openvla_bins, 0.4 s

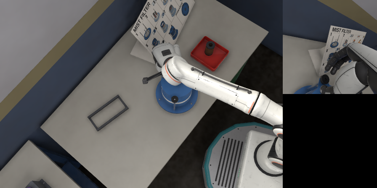R 90 -118 1341, 9 31 95, -24 -91 32, 44, tips 22 34 176, 34 99 178, 9 99 178, -14 57 94, -30 56 85. Camera 2308, -9 -31 -95

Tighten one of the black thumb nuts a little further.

127 124 113 127 126 116 83 128 128 128 128 128 128 128 128 128 128 128 128 128 128 128
